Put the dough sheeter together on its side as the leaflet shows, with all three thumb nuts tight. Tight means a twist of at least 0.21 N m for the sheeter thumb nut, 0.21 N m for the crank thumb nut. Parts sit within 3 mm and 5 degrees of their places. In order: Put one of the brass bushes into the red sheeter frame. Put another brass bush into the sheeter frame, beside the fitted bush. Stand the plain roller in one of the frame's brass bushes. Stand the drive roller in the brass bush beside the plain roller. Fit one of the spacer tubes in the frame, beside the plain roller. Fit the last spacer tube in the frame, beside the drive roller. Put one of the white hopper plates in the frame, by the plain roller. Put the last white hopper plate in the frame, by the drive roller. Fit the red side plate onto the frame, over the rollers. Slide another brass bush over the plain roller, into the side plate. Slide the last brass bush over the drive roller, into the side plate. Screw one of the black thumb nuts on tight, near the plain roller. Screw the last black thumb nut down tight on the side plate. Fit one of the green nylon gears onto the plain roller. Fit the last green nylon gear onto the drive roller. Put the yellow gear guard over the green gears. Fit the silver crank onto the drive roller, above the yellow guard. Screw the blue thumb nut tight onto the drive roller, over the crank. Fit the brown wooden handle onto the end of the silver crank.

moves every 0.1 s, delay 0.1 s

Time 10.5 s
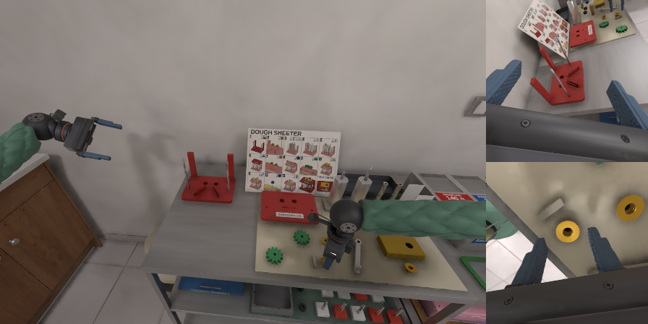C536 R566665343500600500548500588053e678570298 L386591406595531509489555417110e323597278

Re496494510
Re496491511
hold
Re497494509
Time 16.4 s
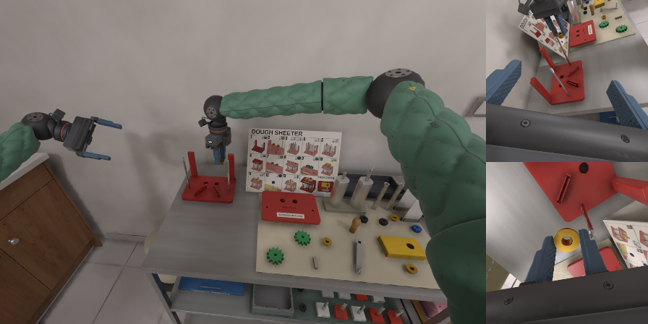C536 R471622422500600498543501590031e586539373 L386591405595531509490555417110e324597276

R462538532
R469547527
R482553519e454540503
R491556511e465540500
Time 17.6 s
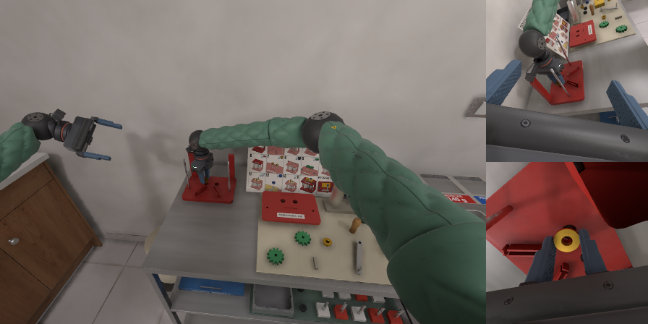C536 R451665439501600500542500591031e555566376 L387591405595531509490555417110e324597276

hold
hold
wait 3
R503498499
hold
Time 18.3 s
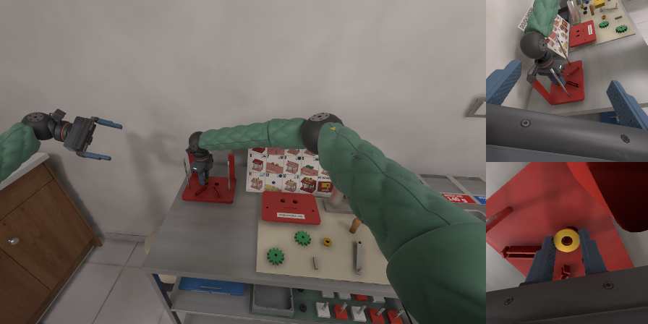C536 R451666439501600500542500591031e554567376 L387591405595531509489555417110e324597276

hold
hold
R501498499
R502499501500500501500
R503500502
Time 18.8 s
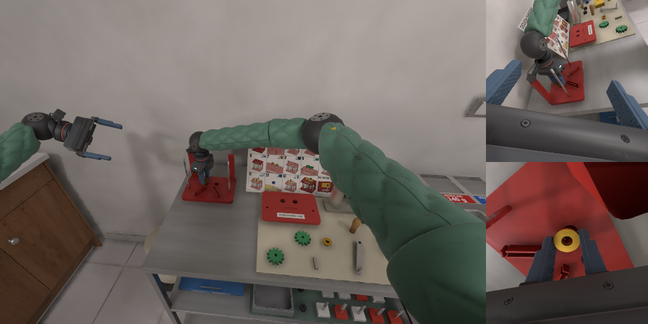C536 R452666439501600500542500591031e555567376 L387591405595531509489555417110e324597276

R503501502
R501502500
R501503499
R501504499
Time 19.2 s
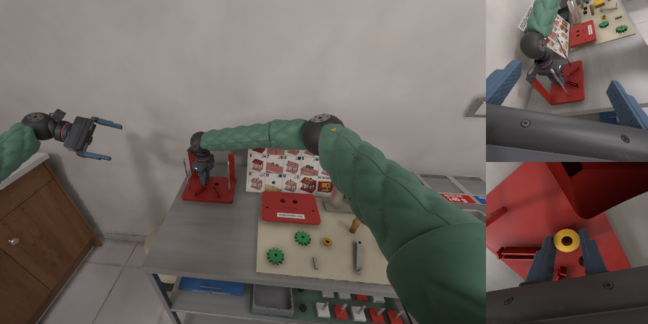C536 R452667440500600500542500591031e555568376 L387591405595531509489555417110e324597276

R501504499
R501504499
R502503499
R502503499
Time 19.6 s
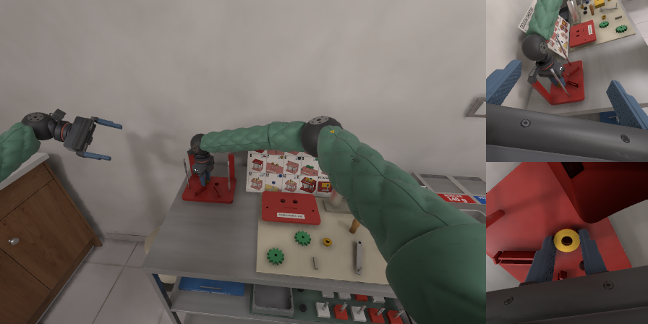C536 R452669440500600500542500591031e554569376 L387591405595531509490555417110e324597276

hold
R501498498
hold
hold
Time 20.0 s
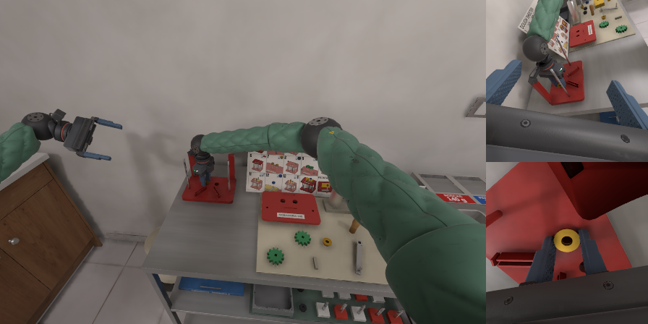C536 R452670440500600500542500591031e554570376 L387591405595531509490555417110e324597276

hold
hold
R502498499500500500514
R502498499500500500510
hold
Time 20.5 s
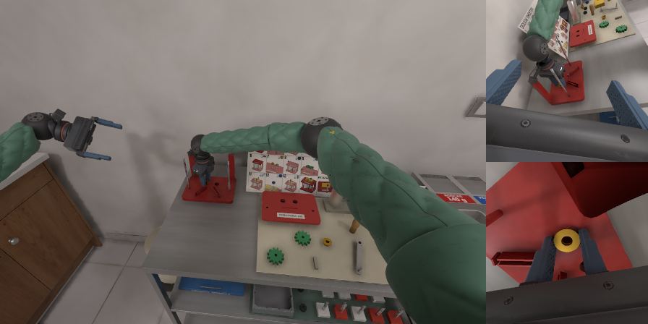C536 R452670440500600500542500591031e554570376 L387591405595531509490555417110e324597276

hold
hold
hold
R501487499
R501473500
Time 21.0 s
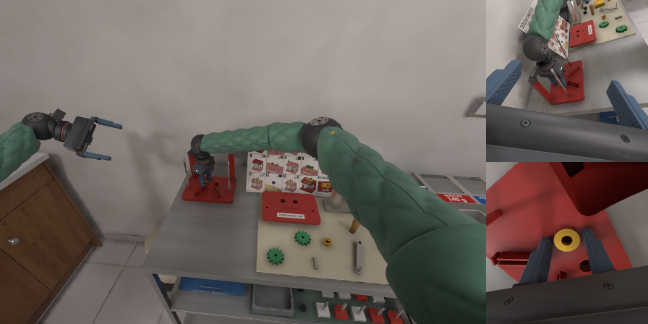C536 R452670440500600500542500591041e554570376 L387591405595531509490555417110e324597276

R501453500e497482501 L502498498
R503441499e501475501
R508432496e507470501
R515436491500500500511e513472500 Le506502509
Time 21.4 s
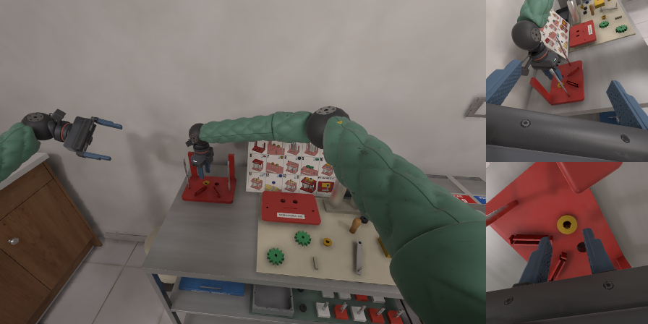C536 R452653440500600500542500591041e558560376 L387591405595531509490555417110e324597275

R526441484e524472499
R537449478e537477496
R545458472e545479493
R551466467
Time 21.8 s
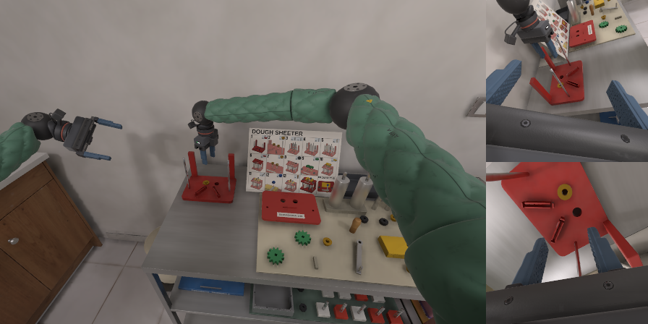C536 R461629434500600500542500591052e573546376 L387591405595531509490555417110e324597276

R555481464
R556492463e552499486
R559500461e553500483
R560503460e554503480
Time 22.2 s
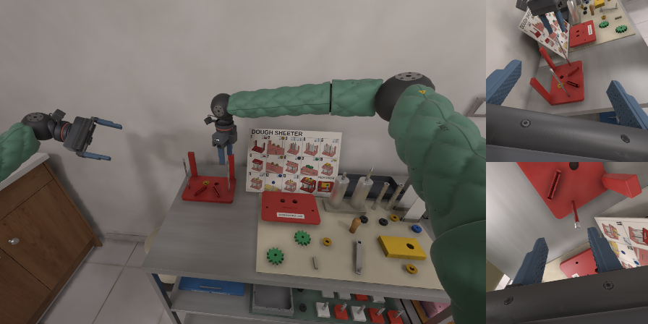C536 R482620421500600501542500591052e597539370 L387591405595531509489555417110e323597276

R559508462e552507478
R559512463e550509476
R559516462e550510473
R559518461e550512470
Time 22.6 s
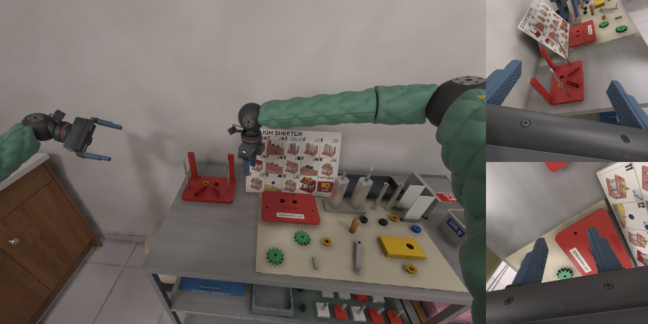C536 R506623405500600501542500591052e622540359 L386592405595531509490555417110e323597276

R558520462e548514468
R558520463e545514466
R555520464e543514464
R556521464e542514461
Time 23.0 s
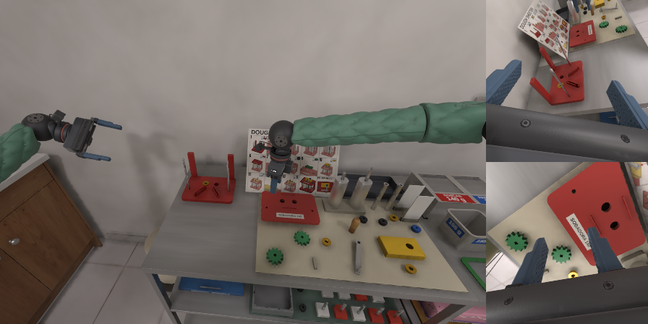C536 R529632390500600500542500591052e644544344 L386592405595531509490555417110e323597276

R554523465
R554525464
R552529465
R548530468
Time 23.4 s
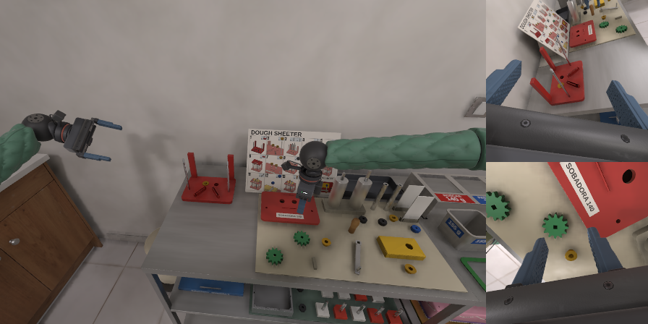C536 R552642376500600500542500591052e663551325 L386592406595531509489555417110e323597276

R543535472
R535537476
R523533484e506507490
R511525491
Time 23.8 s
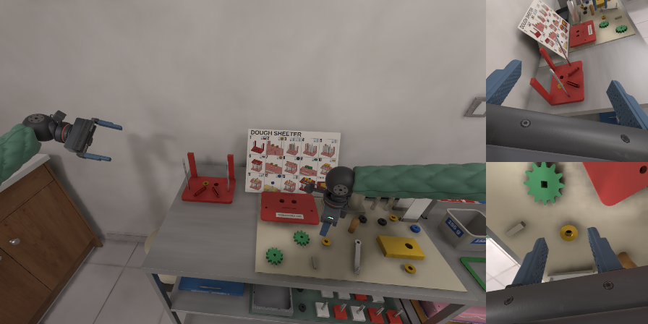C536 R570657365500600500542500591052e674557308 L386592406595531509489555417110e322597277

R504516496
R502510498
R501505499
R500502499
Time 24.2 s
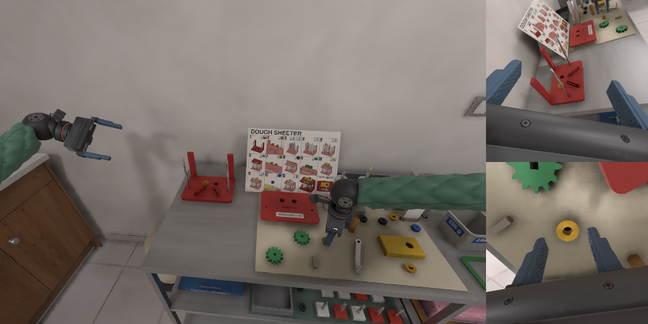C536 R573664362500600500542500591052e675558306 L386591406595531509489555417110e323597277

R500500499
hold
R500499499
hold
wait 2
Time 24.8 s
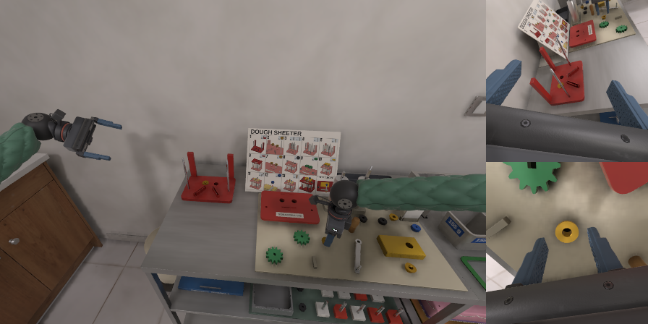C536 R573665362500600500542500591052e675558306 L386591406595531509489555417110e323597277

hold
R499499498
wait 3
R500501499
R500506500
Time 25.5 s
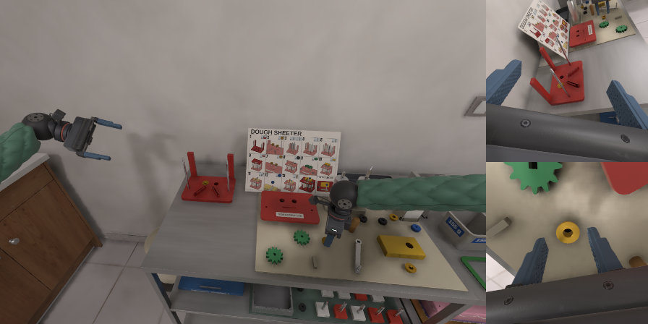C536 R573665362500600500542500591052e675558307 L386591406595531509489555417110e323597277

R500510500
R500511499500500499500
R500508499
hold
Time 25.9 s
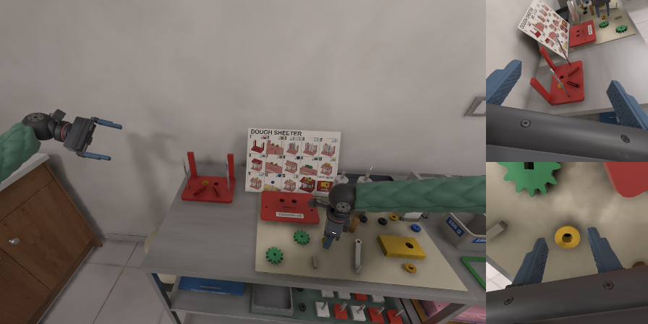C536 R573669362500600500542500591052e674559308 L386591406595531509489555417110e323597277

R500500499501500500460
R500499499501500500460
R500498499500500500460
R500498499500500500460
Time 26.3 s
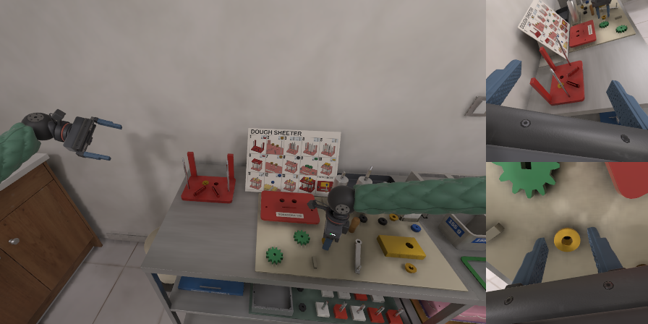C536 R573671362501600500542499591051e673559309 L386591406595531509489555417110e323597277

R500499499500500500469
hold
hold
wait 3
R498486499
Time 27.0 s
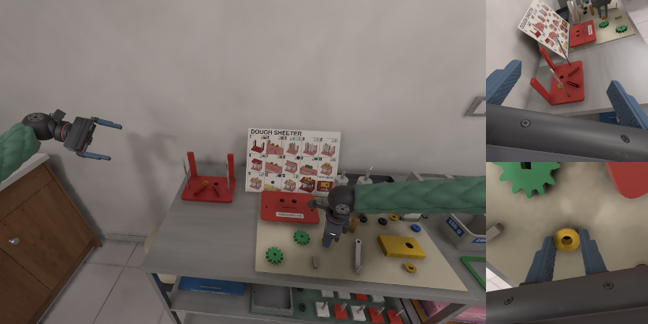C536 R573670363501600500542500591031e673559309 L386591406595531509489555417110e323597277

R496472500
R487456507e496487509
R477449514
R464449522
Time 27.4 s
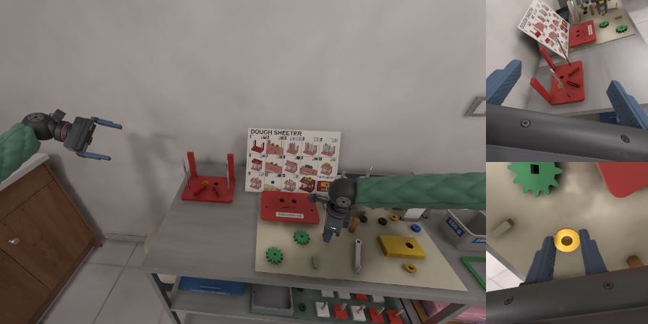C536 R571661364500600500542500591031e674557308 L386591406595531509489555417110e322597277

R456456527
R452462532
R451466535e457482554
R449468536e454483553
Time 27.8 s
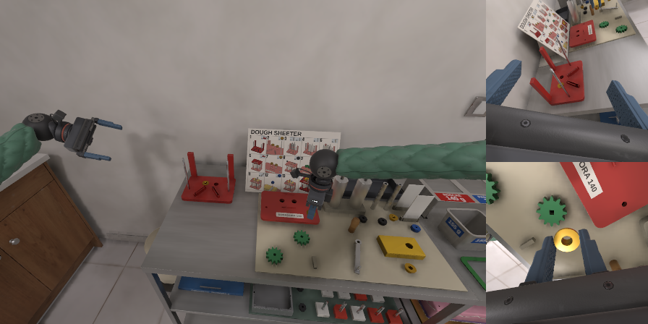C536 R554643375501600500542500591031e664551323 L386592406595531509489555417110e323597277

R449471536e451484551
R449475535e451488547
R448475536e447487545
R447476537e444491543
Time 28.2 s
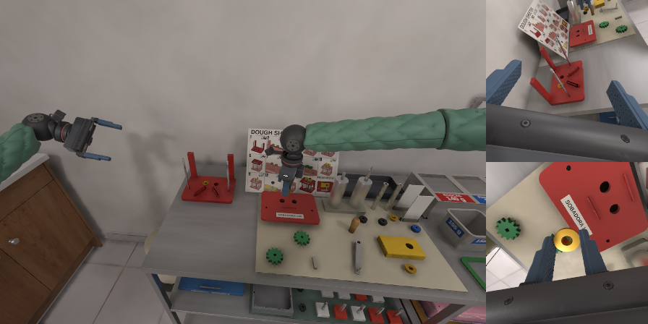C536 R533632390501600500542500591031e646544342 L386592406595531509489555417110e323597276

R448475538e446492538
R448477538e443492536
R448480536e442494533
R447481536e439496531
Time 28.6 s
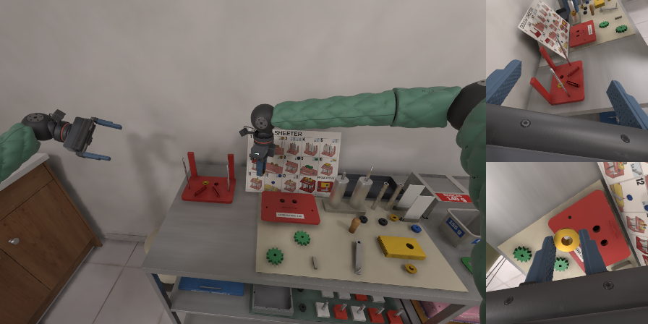C536 R511622406501600500542500591031e625539357 L386591405595531509489555417110e323597276

R446483537e436499529
R446490537e433504527
R446498537e430509525
R449513536e433518521
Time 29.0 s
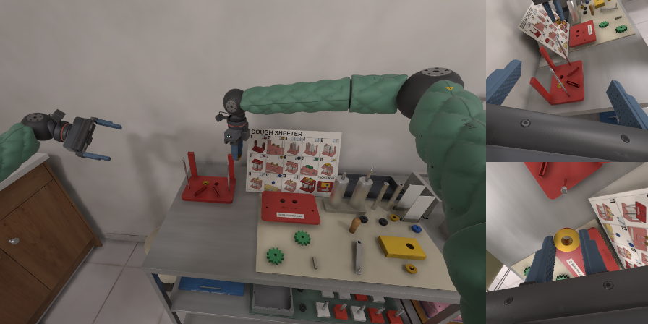C536 R488616422501600499542500591031e601537368 L386591405595531509489555417110e323597276

R455528534501500501500e436528518
R467545526e447535513
R476557520e452538510
R487564511e465542507
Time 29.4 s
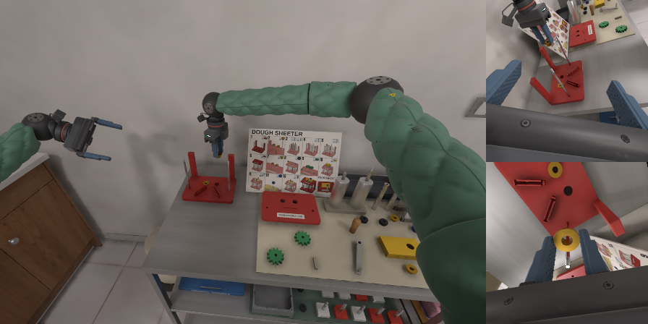C536 R469626435501600499542501591031e579544375 L387592405595531509490555417110e324597276

R494563504e473542503
R500556500e478539502
R501547498e482534500
R502534499e484529500
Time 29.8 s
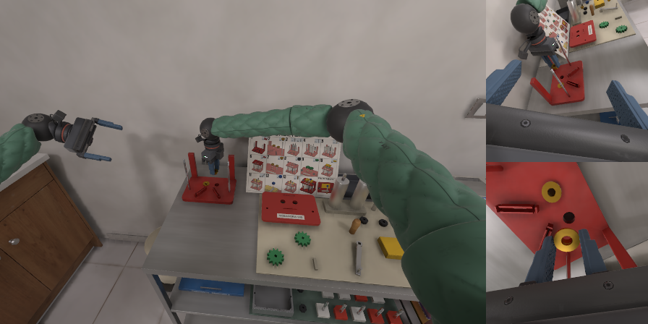C536 R464653438500600499542500591031e569558376 L387592405595531509489555417110e324597275

R502522500e485521500
R502524500
R500525501
R499525503
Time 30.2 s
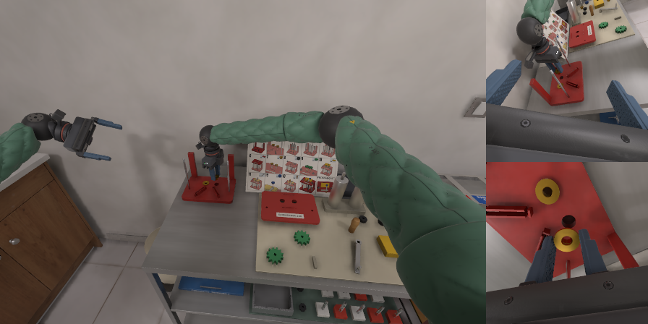C536 R464658440505600497541501591031e565562378 L386591406595531509489556418110e323597278

R499526503
hold
R497526502
hold
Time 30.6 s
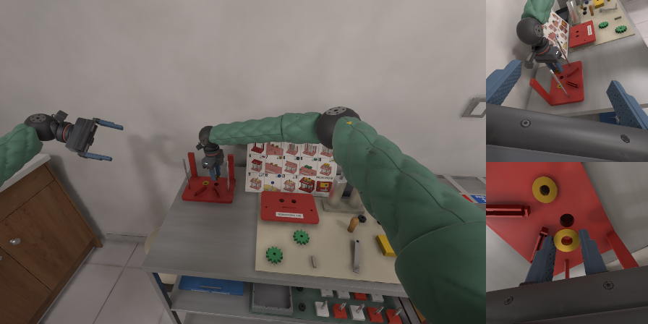C536 R465658441506600498542499591031e563563379 L386592408595531509489555417110e324598280

hold
R497526502503500507500
R495527503504500510500
R494528504505500513500
R501500500500500500500 L501500501
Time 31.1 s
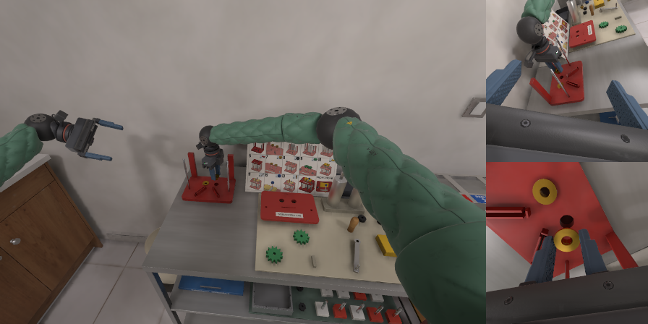C536 R464658442504600498543500590031e563563380 L386591408595531509489555417110e324598281

R502501500 L501500501
hold
hold
hold
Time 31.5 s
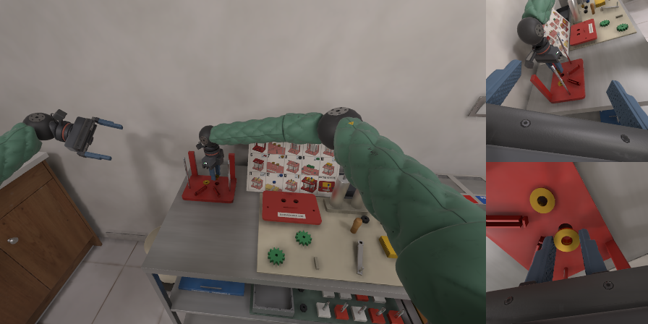C536 R465660439505600497543500590031e566563375 L387592405595531508490555417110e325597275

R504492494
R502496497
R500498500
hold
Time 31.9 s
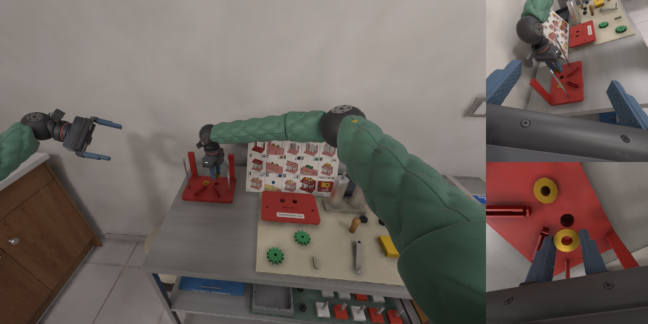C536 R465657439505600498543499590031e566561377 L387591405595531509489556417110e323597276

hold
hold
hold
hold
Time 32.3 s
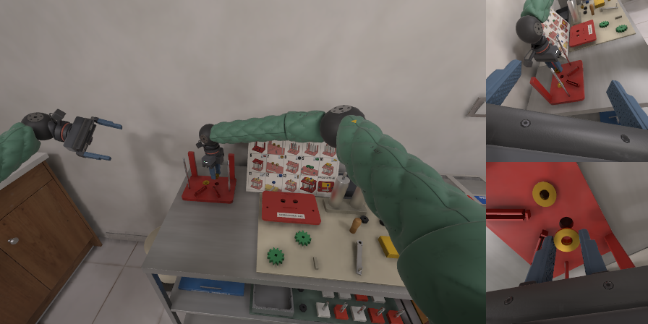C536 R465657439505600498543500590031e567561376 L387592405595531509490555417110e324597275

R501498498501500503500
R501500499502500506500
R501502500502500505500
R501499499500500500500
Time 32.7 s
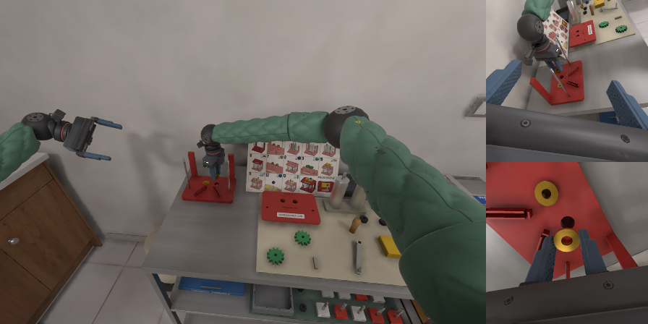C536 R465657439501600499543500590031e569562376 L387591405595531509490555417110e324597276

hold
hold
L501498498
hold
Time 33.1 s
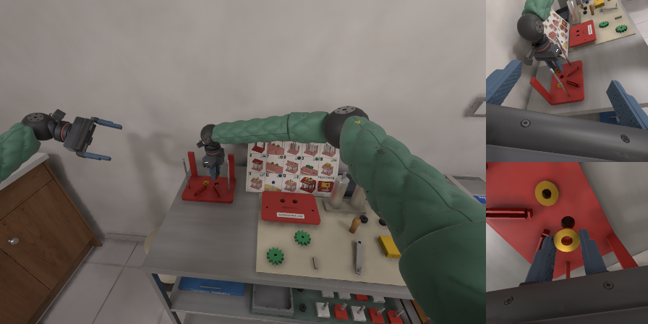C536 R465657439501600499543500590031e569562376 L387591405595531509490555417110e324597276

hold
R502498499
R502497500501500501500
R502499500501500502500
R502501499 L502498499
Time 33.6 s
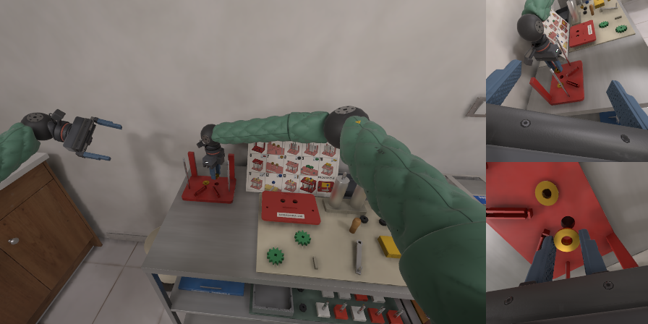C536 R465657439501600499543500590031e569562376 L387591405595531509490555417110e324597275

R502504498
R501497499
L501499499
hold
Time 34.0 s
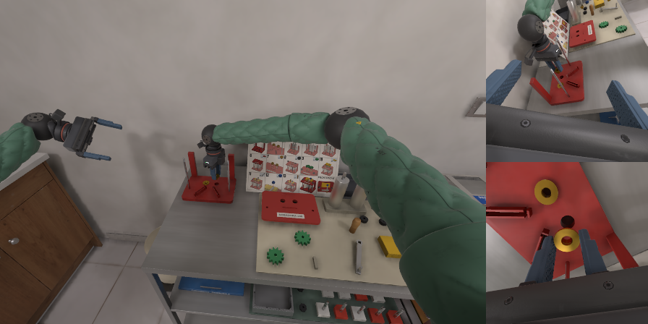C536 R465657439500600499542501591031e570562376 L387591405595531509489555417110e324597276

hold
hold
R501497499
R501495499
